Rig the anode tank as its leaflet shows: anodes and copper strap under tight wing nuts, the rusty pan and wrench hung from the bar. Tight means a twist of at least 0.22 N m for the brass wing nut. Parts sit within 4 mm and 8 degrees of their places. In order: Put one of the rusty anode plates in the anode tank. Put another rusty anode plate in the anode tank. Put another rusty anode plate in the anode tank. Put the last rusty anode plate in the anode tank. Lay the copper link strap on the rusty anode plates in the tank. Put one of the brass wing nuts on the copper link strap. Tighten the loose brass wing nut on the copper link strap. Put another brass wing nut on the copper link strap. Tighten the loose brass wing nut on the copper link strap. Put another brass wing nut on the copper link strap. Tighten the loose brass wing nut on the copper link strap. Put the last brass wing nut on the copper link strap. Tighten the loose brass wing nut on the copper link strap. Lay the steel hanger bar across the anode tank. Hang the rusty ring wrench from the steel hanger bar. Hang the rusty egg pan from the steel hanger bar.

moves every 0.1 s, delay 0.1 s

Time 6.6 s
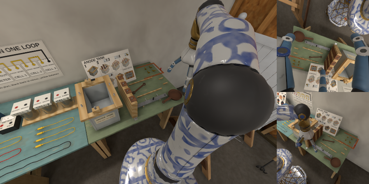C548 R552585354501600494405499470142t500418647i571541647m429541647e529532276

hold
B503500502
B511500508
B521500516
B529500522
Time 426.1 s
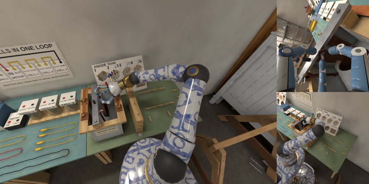C548 R441633360410539481537592511035t500474632i522512633m478512632e556573338

hold
hold
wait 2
R509495502
R518490505
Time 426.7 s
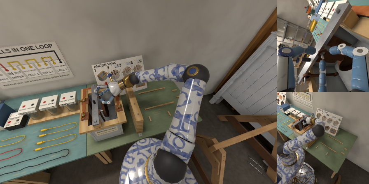C548 R441633360410539481537592511038t500473633i523513632m477513633e556573338

R524488505
R524488502e515492487
R521491490500500499500e516491484
R517494477
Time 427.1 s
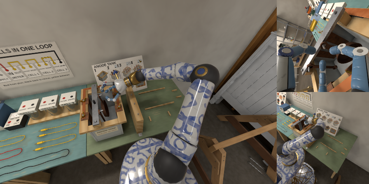C548 R452628360410539482538592511038t500473633i523513632m477513633e563569331

R514497466500499499500
R513498461
R512499459500499499500
R509499461500498498500
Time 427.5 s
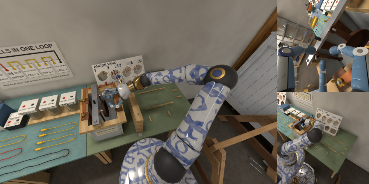C548 R458627344410541482539591512038t500473633i523513632m477513633e570563321

R501502470
R492506480
R484510488
R480511492
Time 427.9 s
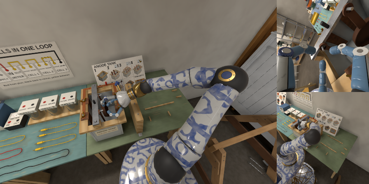C548 R457629335411542480540591512038t500473633i523513632m477513633e571561318

R481509493
R485507494
R489506496
R491505497
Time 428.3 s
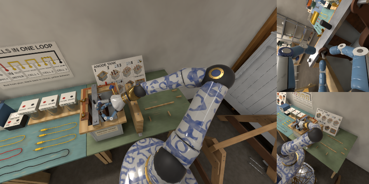C548 R449633332411542480540591512038t500473633i523513632m477513633e567566326

R494502499
hold
hold
hold
hold
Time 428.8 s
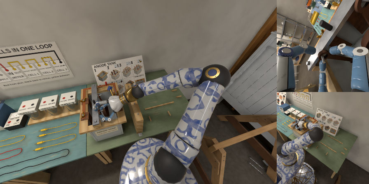C548 R447633332411542480540591512038t500473633i523513632m477513633e566566327

R499501500
R497501500
R496501500
R497501500
hold
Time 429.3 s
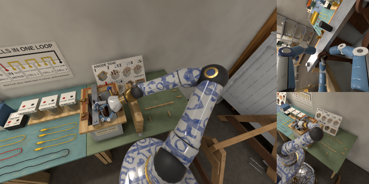C548 R446634332411542480540591512038t500473633i523513632m477513633e565567328

hold
R500499499
R501499498
hold
hold
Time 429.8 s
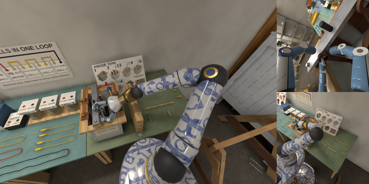C548 R446634331411542480540591512038t500473633i523513632m477513633e565567328

hold
Rt500501500m501500500
Rt500504499i497498499m504498499
Rt500503500i498499500m502499500
Rt500501500
Rt500502499i496498498m504498498
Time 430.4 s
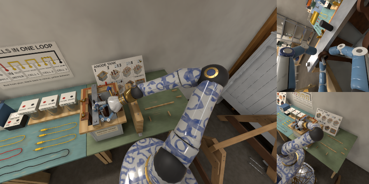C548 R446634331411542480540591512033t500476632i521512632m479512632e565567328

Rt500499500i499500500m501500500
Rt500502499i497499499m503498499
Rt500503499i496498498m504498498
Ri495497498m505497498
Rt500499501i501501501m498501501
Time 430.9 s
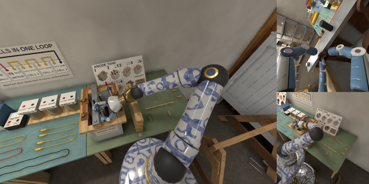C548 R446634331411542480540591512027t500478631i519511631m482510631e565567328

Ri502501502m497502502
hold
Ri501501501
hold
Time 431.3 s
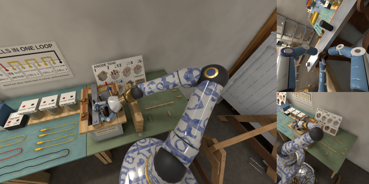C548 R446634331411542480540591512031t500477632i520511633m480512633e565567328

Rm501500500
R501499501
hold
hold
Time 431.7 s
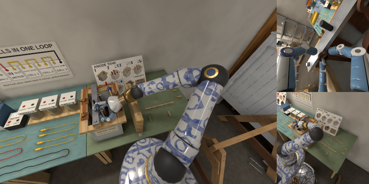C548 R446634332411542480540591512031t500477632i521512633m480512633e565567328

R501500500
hold
hold
hold
R498500500e502504503
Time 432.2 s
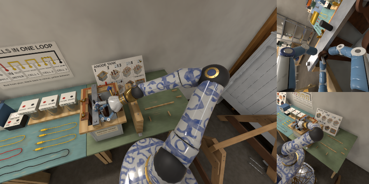C548 R447634332411542480540591512031t500477632i521512633m480512633e566567328

R497500500e501504504
Re500502502
R499500499
hold
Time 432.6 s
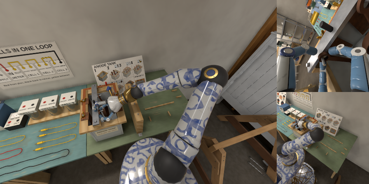C548 R446634332411542480540591512031t500477632i521512633m480512633e566568329

R500500500
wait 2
Rt500501500i498499499m501499499
Rt500503499i495497498m504497498
Rt500501500i499499499m501499499
Rt500502499i497498498m503498498
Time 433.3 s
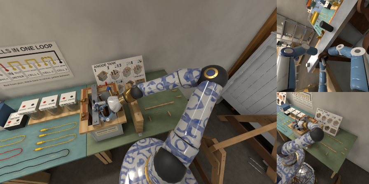C548 R446634332411542480540591512027t500478632i519511632m481511632e566568329

Rt500503499i495497497m505497497
hold
Rm505497498
Rt500498501i500501501m500501501
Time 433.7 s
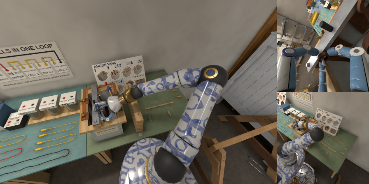C548 R446634331411542480540591512024t500481631i518509631m482509631e566568329

Rt500498502
Ri500502501m500502501
Ri500501501
hold
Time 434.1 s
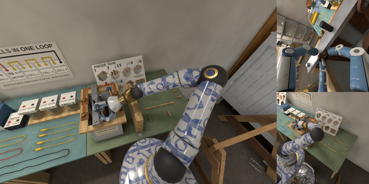C548 R446634332411542480540591512027t500479633i519511633m481511633e566568329

R501499500
Ri499500500
R502500500i499499499
R502500501
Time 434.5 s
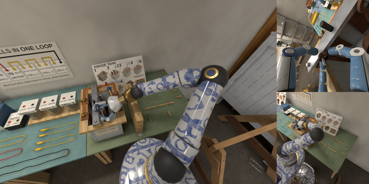C548 R446634331411542480540591512028t500479633i519512634m481511633e566568328

Ri498499499
Ri498499499
Rm501499500
Ri498499499
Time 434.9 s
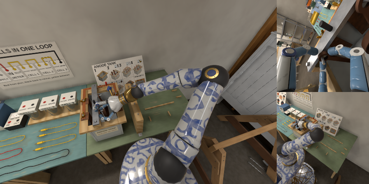C548 R446634332411542480540591512027t500479633i519511633m481511633e566568328

Rm502499499
hold
R501499500i498499498m502499498
R502499499500498500500
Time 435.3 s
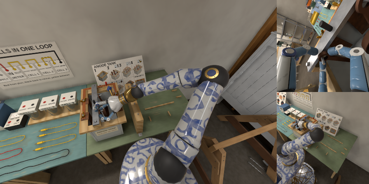C548 R447634332411542480540591512027t500479633i518511633m481511633e566568328

R502500499500497500500
R501500500m502499499
Rm502499499
hold
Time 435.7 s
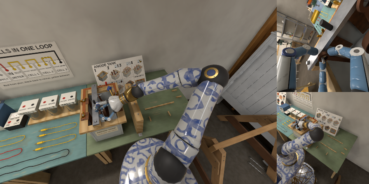C548 R447634332412542478540591513026t500479633i518511632m482511632e566567328

hold
hold
hold
R499500501
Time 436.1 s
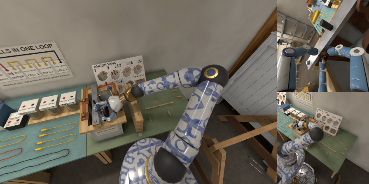C548 R447634332412542478540591513026t500479633i518511632m481510632e566567328

Ri499499500
hold
hold
R500499500
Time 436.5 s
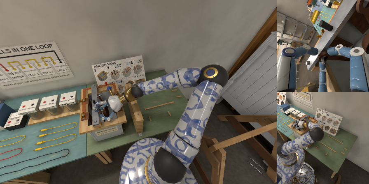C548 R447634332412542478540591513026t500479633i519510633m482511632e565568328

Rt500498500i500500499m501500500
Rt500493500i505504499m495503500
Rt500492500i507505499m493504500
Rm493504500
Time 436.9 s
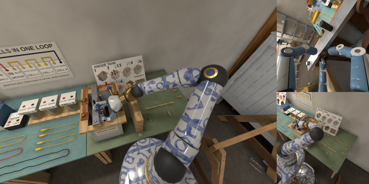C548 R447634332412542478540591513036t500473633i522513632m478513632e565567328

Ri503502501m496502500
Ri501500501
hold
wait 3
R508496502
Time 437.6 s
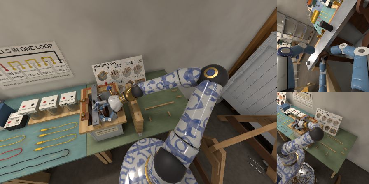C548 R447634332412542478540591513043t500471633i525515633m474515633e565567328

R515492505
R518489506
R518487506
R517480505
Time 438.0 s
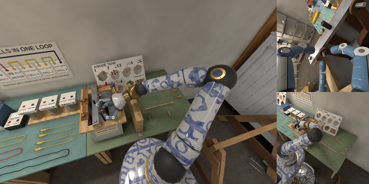C548 R454629334412542478540591514043t500471633i525515633m474515633e569563322

R517472504
R520464501
R526458499
R534456494e511481452
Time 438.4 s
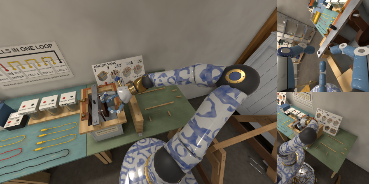C548 R463615335412542478540591514043t500471633i525515633m474515633e571553307

R539457491
R538462490
R533467491
R525475493
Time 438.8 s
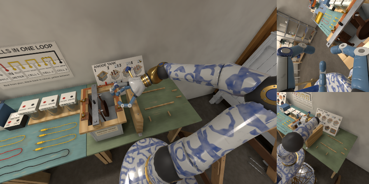C548 R478599331412542479540590514043t500471633i525515633m474515633e575548286

R518483496
R509491498
hold
hold
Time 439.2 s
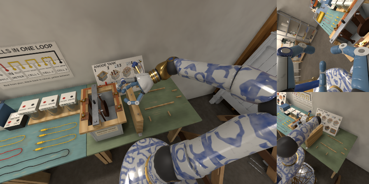C548 R483594330412542478540591513043t500471633i525515633m474515633e576548282

R500500500
hold
hold
hold
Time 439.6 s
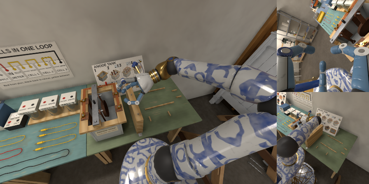C548 R483594330412542478540591513043t500471633i525515633m474515633e577549282

hold
hold
hold
hold
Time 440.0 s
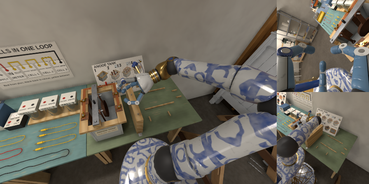C548 R483594330412542478540591513043t500471633i525515633m474515633e577549282

done
